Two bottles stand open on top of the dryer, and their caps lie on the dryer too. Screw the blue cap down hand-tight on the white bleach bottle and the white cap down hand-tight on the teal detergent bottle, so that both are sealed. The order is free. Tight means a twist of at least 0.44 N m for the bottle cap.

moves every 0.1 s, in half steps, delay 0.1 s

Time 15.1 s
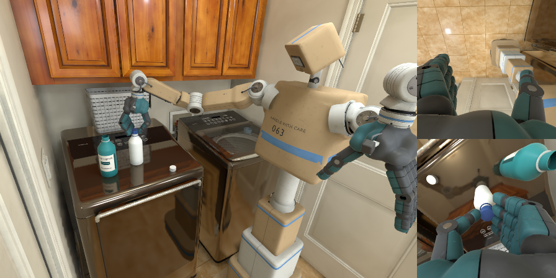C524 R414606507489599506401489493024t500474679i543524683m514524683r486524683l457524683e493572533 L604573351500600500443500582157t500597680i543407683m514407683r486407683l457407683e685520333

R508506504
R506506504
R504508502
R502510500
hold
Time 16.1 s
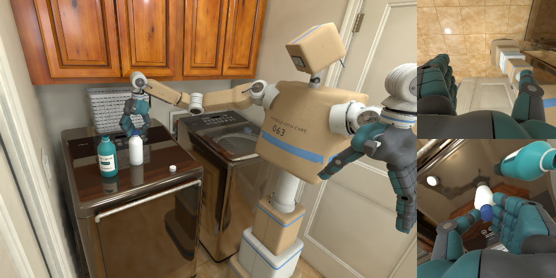C524 R415607507488599507401489496024t500474679i543524683m514524683r486524683l457524683e493573533 L603574352498600501439497580157t500594681i543410684m514410684r486410684l457410684e683523331

R504510502496540496500 L455520510511476513500t500488500i500512500m500512500r500512500l500512500
R502510502494564498500 L441524515515472517500t500489500i500511500m500511500r500511500l500511500
R502510504492580498500 L427530521519470519500t500490499i500504500m500504500r500504500l500504500
R504510504490592500500 L413534526523470523500t500497499i500504500m500504500r500504500l500504500
R504510504492598500500 L401536527527470523500t500497500i500504500m500504500r500504500l500504500
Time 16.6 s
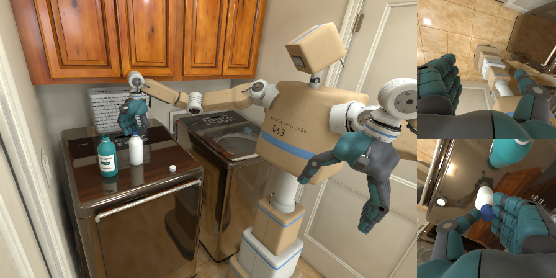C524 R414607506493600507421490560024t500474679i543524683m514524683r486524683l457524683e492571530 L582582356479596517423473558133t500581681i543422684m514422684r486422684l457422684e665557321

R506510504492600502500 L395538525527474523500t500499500i500501500m500501500r500501500l500501500
R506512504492600504500 L393538523527476521500t500492501i500502500m500502500r500502500l500502500
R506510506492600504500 L393540523527478519500t500499500i500499500m500499500r500499500l500499500
R506510506492600504500 L393540521527478519500t500495501i500502500m500502500r500502500l500502500
R506512504492600504500 L393540519525478515500t500501500i500501500m500501500r500501500l500501500
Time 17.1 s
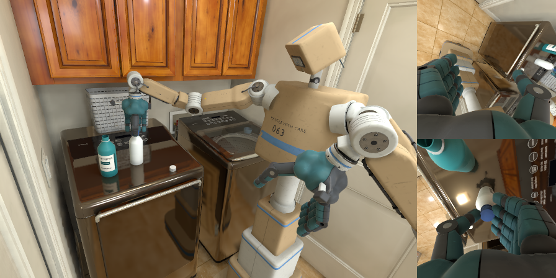C524 R414607507493600507492492599024t500473679i543524683m514524683r486524683l457523683e492571530 L555592362460585533420449532128t500577681i543424684m514424684r486424684l457424684e640593331

R506512502492602504500 L393540519526476511500t500498500
R504512502492600504500 L393540521526474509500t500494500i500502500m500502500r500502500l500502500
R504512502492600504500 L393542521526472505500t500491501i500503501m500503501r500503501l500503501
R506512504492600506500 L395542521526472503500t500503499i500500499m500500499r500500499l500500499
R506512502492600506500 L395540521528472501500i500499500m500499500r500499500l500499500
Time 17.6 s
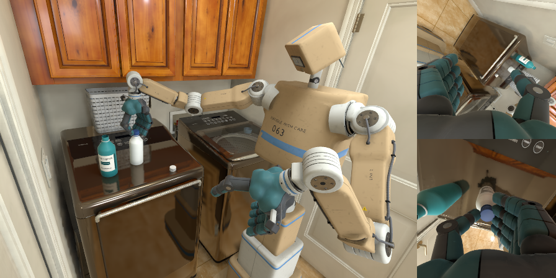C524 R414608507494600508576499565024t500473679i543523683m514523683r486523683l457523683e491571529 L525604367447572543419441499120t500572682i543426684m514426684r486426684l457426684e618613354

R506512502492600506500 L395542523528472499500
R506512502492600506500 L395542523528470497500i500499500m500499500r500499500l500499500
R506512502492600506500 L395542525530470495500
R506512502492600506500 L395542525530470493500
R506512500494600506500 L397542527530470493500
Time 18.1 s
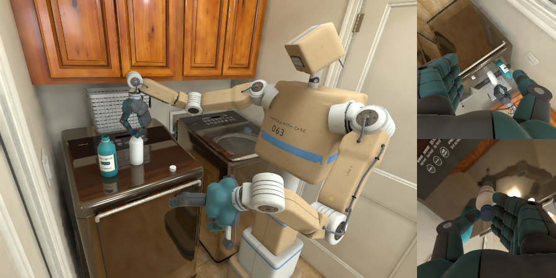C524 R414608507495600507597507478024t500473679i543523683m514523683r486523683l457523683e491571530 L495616375438562549421452462128t500578680i543425684m514425684r486425684l457425684e602617372

R506512500494600506500 L399542529530472493500
R506510500494600506500 L399544529532472493500
R506510502494590506500 L399544529532472493500
R508510502496568504500 L401542529532474491500
R508510502498542502500 L407538530532476493500
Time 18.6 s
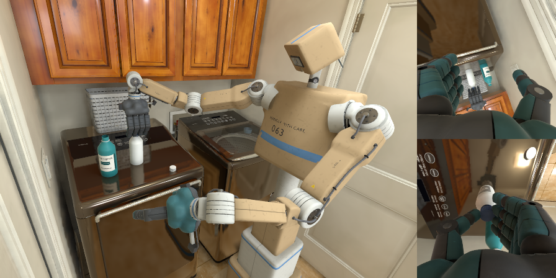C524 R414608507495600506549508413024t500473679i543523683m514523683r486523683l457523683e491571530 L466628384432551552431476432128t500578680i543425684m514425684r486425684l457425684e587611381

L415536528528478495500
R508510500500504500500 L429532525524482495500
L445524519520488497500
L461516510514490501500
L476508503508492500500
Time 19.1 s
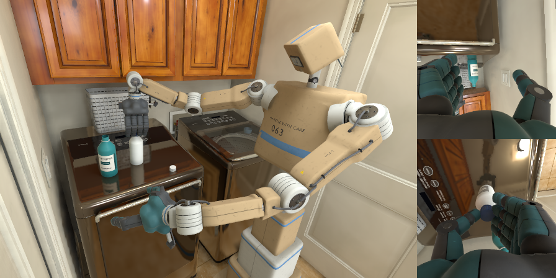C524 R414608507494600506542508410024t500473679i543523683m514523683r486523683l457523683e492571530 L446637392427542554440497420128t500578680i543425684m514425684r486425684l457425684e575598382

L490502500
hold
hold
hold
hold
